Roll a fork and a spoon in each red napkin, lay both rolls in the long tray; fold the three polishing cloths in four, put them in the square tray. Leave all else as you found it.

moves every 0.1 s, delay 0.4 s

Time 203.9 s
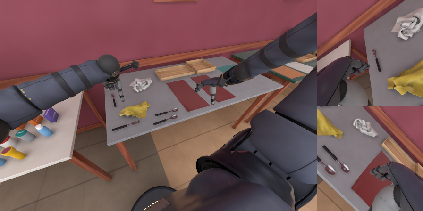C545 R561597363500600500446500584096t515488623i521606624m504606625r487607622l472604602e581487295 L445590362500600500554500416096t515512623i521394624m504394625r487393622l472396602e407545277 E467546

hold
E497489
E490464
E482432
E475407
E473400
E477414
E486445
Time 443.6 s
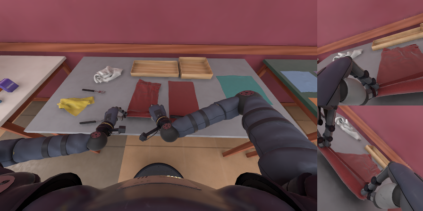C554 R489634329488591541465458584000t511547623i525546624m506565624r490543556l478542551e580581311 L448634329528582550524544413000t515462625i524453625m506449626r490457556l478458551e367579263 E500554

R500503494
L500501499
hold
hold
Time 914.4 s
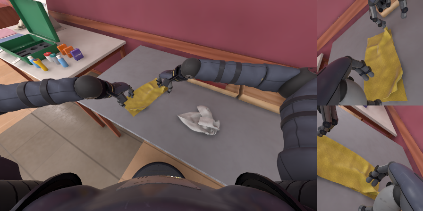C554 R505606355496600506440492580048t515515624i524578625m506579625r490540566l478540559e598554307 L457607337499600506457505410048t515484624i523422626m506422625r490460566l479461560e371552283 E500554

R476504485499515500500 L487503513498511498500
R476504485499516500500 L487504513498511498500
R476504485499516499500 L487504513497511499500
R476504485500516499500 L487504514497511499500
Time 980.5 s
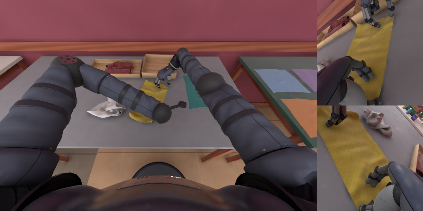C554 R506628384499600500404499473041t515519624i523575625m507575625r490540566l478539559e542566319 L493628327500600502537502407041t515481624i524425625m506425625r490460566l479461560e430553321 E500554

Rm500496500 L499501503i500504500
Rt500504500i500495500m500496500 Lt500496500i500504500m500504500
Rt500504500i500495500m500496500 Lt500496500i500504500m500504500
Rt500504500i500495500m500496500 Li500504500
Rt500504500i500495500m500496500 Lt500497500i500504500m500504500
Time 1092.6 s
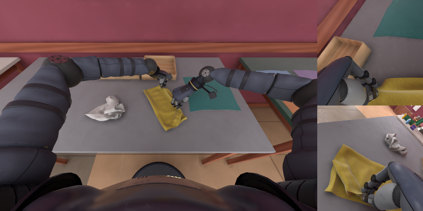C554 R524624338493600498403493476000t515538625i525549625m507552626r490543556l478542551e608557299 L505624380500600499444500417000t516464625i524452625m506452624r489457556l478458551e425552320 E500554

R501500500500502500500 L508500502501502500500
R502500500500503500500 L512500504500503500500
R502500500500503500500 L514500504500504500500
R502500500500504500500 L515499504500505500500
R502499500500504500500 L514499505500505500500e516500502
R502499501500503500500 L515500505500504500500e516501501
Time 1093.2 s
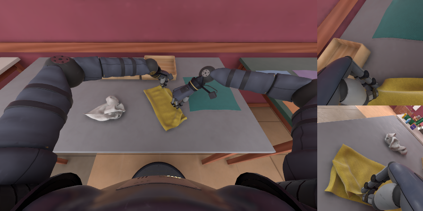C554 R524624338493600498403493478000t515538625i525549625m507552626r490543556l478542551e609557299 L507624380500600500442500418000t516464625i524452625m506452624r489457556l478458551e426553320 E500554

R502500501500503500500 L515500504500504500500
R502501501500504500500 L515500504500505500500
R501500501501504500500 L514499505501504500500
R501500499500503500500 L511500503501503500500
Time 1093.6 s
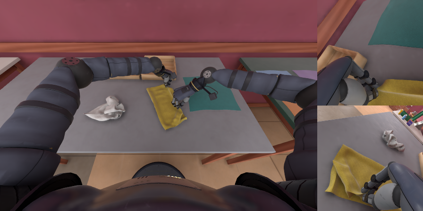C554 R525624338493600498402493483000t515538625i525549625m507552626r490543556l478542551e610557298 L513624382500600500437500422000t516464625i524452625m506452624r489457556l478458551e433554321 E500554

L507499502500502500500
R500500500 L503500501
hold
hold
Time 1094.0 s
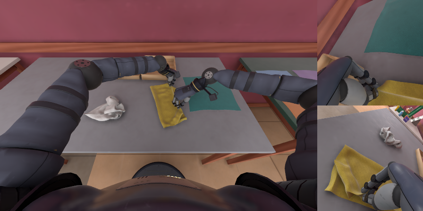C554 R526624339493600499401493488000t515538625i525549625m507552626r490543556l478542551e611556297 L519624384500600500432500427000t516464625i524452625m506452624r489457556l478458551e440557321 E500554

hold
hold
R497495499 L496496499
R493490498500500501500 L491492498500499500500
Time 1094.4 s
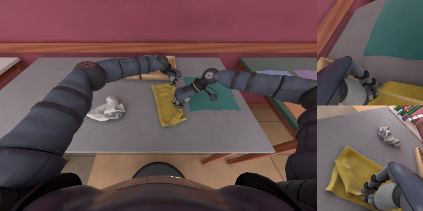C554 R526624339493600499401493490000t515538625i525549625m507552626r490543556l478542551e611556297 L521624385500600500431500428000t516464625i524452625m506452624r489457556l478458551e442557321 E500554

R490486496500499501500e499491502 L486488497
R488483496500499501500 L484486496500498500500e481486499
R487482496500499501500 L484485495
R487482496500499501500 L484485495500498500500
R487483495500499501500 L483487495500498500500
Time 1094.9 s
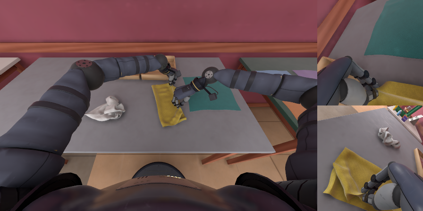C554 R525622338492600499401492490000t515538625i525549625m507552626r490543556l478542551e611556297 L519623384500600500431500428000t516464625i524452625m506452624r489457556l478458551e439556321 E500554

R486483496500499501500 L483485496500498500500
R484485496499499501500 L483486496
R483487495 L483487496500499500500
R482489495 L482488496
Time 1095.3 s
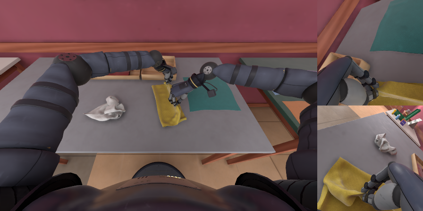C554 R519615337491600499401491488000t515538625i525549625m507552626r490543556l478542551e609551299 L512617382500600500433500426000t516464625i524452625m506452624r489457556l478458551e431551321 E500554

R481490495 L481489496499499500500
R480491495 L481490495e483489494
R480491495 L481491495500500500500e483491494
R480492495 L481491495
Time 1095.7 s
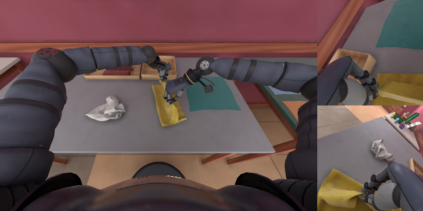C554 R512608335490599498401489487000t515538625i525549625m507552626r490543556l478542551e607548301 L505610380500600500435500424000t516464625i524452625m506452624r489457556l478458551e423546319 E500554

R480493495 L480491495
R479496495e484491509 L479493496
R479499495 L479495496
R479503495 L479498495
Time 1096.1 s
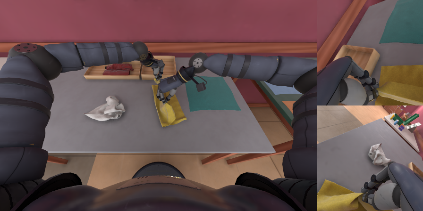C554 R504604333490599498401489487000t515538625i525549625m507552626r490543556l478542551e601546305 L496606378500600500436500423000t516464625i524452625m506452624r489457556l478458551e414543316 E500554

R479505495 L479501495
R480507495 L480505496e485499492
R480507496 L480507496
R480508496 L480507496
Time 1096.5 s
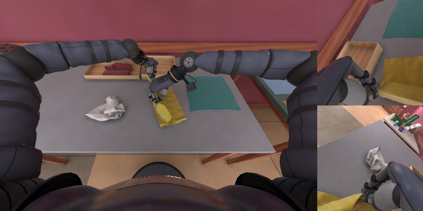C554 R494602331490599498401490487000t515538625i525549625m507552626r490543556l478542551e595542309 L487602376500600500436500424000t516464625i524452625m506452624r489457556l478458551e406541313 E500554

R480509495 L480508495
R482510495501499499500 L480509496
R483512496 L481511496
R485515496501499498500e481499506 L483513496
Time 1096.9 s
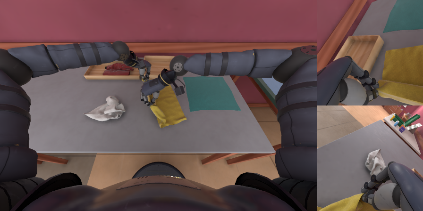C554 R485605329490599498401489487000t515538625i525549625m507552626r490543556l478542551e587543313 L478604374500600500436500424000t516464625i524452625m506452624r489457556l478458551e399542309 E500554

R487517497500499497500 L484515497
R487518497500499497500 L486516497
R488519497501499497500 L487517497
R488518497501499497500 L487517497e494504495
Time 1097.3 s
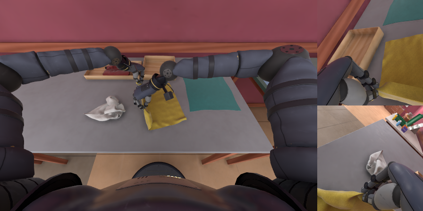C554 R477610327491600498401491486000t515538625i525549625m507552626r490543556l478542551e579544316 L469609373500600500436500424000t516464625i524452625m506452624r489457556l478458551e392545305 E500554

R488517497501499497500e479503504 L488516497
R491513497 L490512498
R494508499501500499500 L493508499
R498505499500500499500 L497505499
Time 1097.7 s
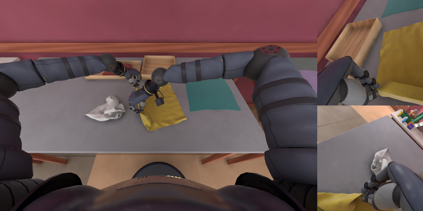C554 R471618326496600499401496484000t515538625i525549625m507552626r490543556l478542551e570545319 L463616371500600500435500424000t516464625i524452625m506452624r489457556l478458551e388548302 E500554

L500501500
hold
hold
R499501500
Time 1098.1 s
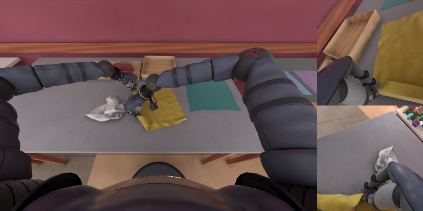C554 R467624325499600500401499483000t515538625i525549625m507552626r490543556l478542551e564547320 L458622370500600500436500424000t516464625i524452625m506452624r489457556l478458551e386550301 E500554

R498502500t501508497i498499499m499499498r500499502l500499501
R498501499t500497499i499510501m499509500r500499503l501497503
Rt500488499i499516500m499515499r500498508l501498507
Rt500486499i500517500m500515500r500498507l501499506
Rt500490500i500510500m500508500
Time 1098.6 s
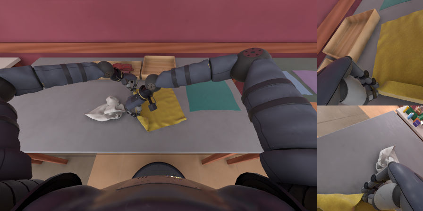C554 R467625325499600500401499483000t515538625i525549625m507552626r490543556l478542551e563548320 L458622370500600500436500424000t516464625i524452625m506452624r489457556l478458551e386550300 E500554

Rr500500502l500500502
Rr500500502
hold
hold
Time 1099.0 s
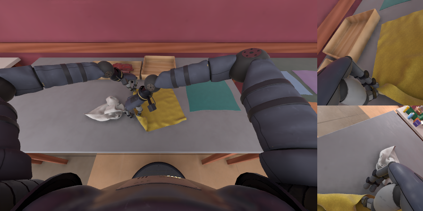C554 R466625325499600499401499483020t515529624i524564625m506565625r490541563l479539557e563548320 L458622370500600500436500424000t516464625i524452625m506452624r489457556l478458551e386550300 E500554

R498496500
R496492499
R495489498
R495487498500499500500
R500487498500497500500
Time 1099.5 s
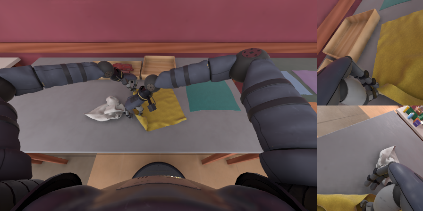C554 R466625325499600500401499483027t515525624i524568626m506568625r490540566l478539559e563548320 L458622370500600500436500424000t516464625i524452625m506452624r489457556l478458551e386550300 E500554

R506488499500495500500
R511490499500493500500
R514491499500492500500e512499498
R514492499500492500500e512499498
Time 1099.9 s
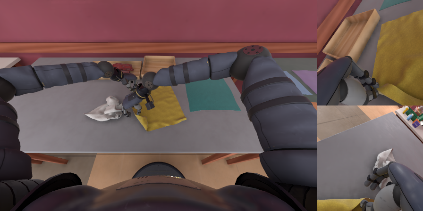C554 R464620324499600500402499482027t515525624i524568626m506568625r490540566l478539559e562545320 L458622370500600500436500424000t516464625i524452625m506452624r489457556l478458551e386550300 E500554

R513492499500492500500
R514496499500492500500
R516500499500491499500
R516501499499491499500
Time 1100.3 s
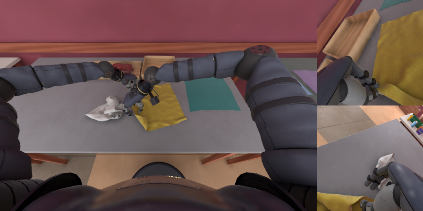C554 R468615324499600500404499473027t515525624i524568626m506568625r490540566l478539559e566545320 L458622370500600500436500424000t516464625i524452625m506452624r489457556l478458551e386550300 E500554

R515502500499491500500
R511502500500493500500
R507501499500495500500
R504500499
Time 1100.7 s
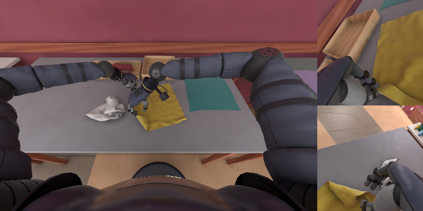C554 R475613323500600500408500460027t515525624i524568626m506568625r490540566l478539559e571547319 L458622370500600500436500424000t516464625i524452625m506452624r489457556l478458551e386550300 E500554

R501500500
hold
hold
R499502499500497500500t500497500i500504500m500504500
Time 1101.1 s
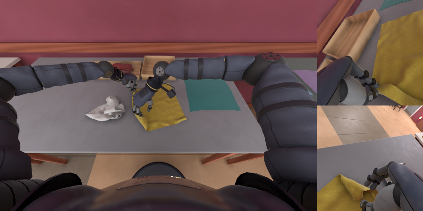C554 R480614323499600500413499451027t515525624i524568626m506568625r490540566l478539559e574550318 L458622370500600500436500424000t516464625i524452625m506452624r489457556l478458551e386550300 E500554

R497505497500494500500t500496500i500505500m500505500
R496507496500492500500
R496509497500490501500
R495510496500489501500e489509502
R495509496500489500500e488505502
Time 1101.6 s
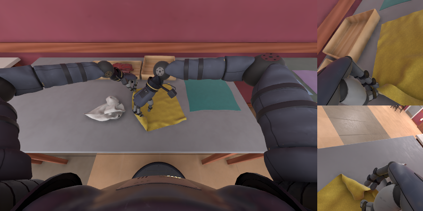C554 R480615323500600499414499448029t515525624i524569626m506569625r490540566l478539559e574551318 L458622370500600500436500424000t516464625i524452625m506452624r489457556l478458551e386550300 E500554

R497507497500491500500
R498504498499495500500
R499501499500498500500
R500500499500499500500
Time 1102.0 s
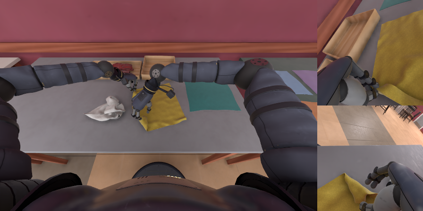C554 R478618321499600499423498436036t515521624i524573626m506573625r490540566l478539559e569555319 L458622370500600500436500424000t516464625i524452625m506452624r489457556l478458551e386550300 E500554

hold
R500500500
hold
R500502500
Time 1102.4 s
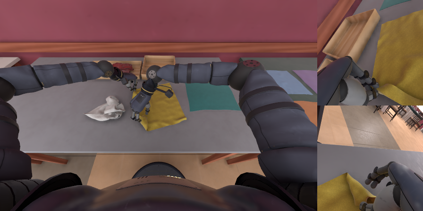C554 R477620320499600499429498430036t515521624i524573626m506573625r490540566l478539559e566556320 L458622370500600500436500424000t516464625i524452625m506452624r489457556l478458551e386550300 E500554

R500505500
R500507500
R500508500
R500508500
R500508500
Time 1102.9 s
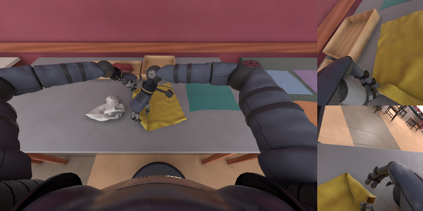C554 R477620320499600498429498429036t515521624i524573626m506573625r490540566l478539559e566557320 L458622370500600500436500424000t516464625i524452625m506452624r489457556l478458551e386550300 E500554

R500508500
R500508500
R500506500
R500504499
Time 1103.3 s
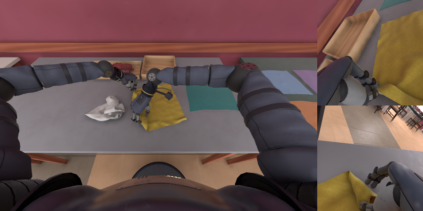C554 R477624320499600498429498429036t515521624i524573626m506573625r490540566l478539559e566559319 L458622370500600500436500424000t516464625i524452625m506452624r489457556l478458551e386550300 E500554

hold
hold
hold
Rt500506500i500495500m500496500
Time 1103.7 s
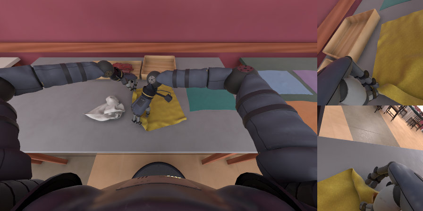C554 R477627320499600498429498429036t515521624i524573626m506573625r490540566l478539559e565561319 L458622370500600500436500424000t516464625i524452625m506452624r489457556l478458551e386550300 E500554

Ri500494500m500495500
Rt500506500i500494500m500495500
Rt500505500i500494500m500495500
Rt500505500i500494500m500495500
Rt500505500i500493500m500495500
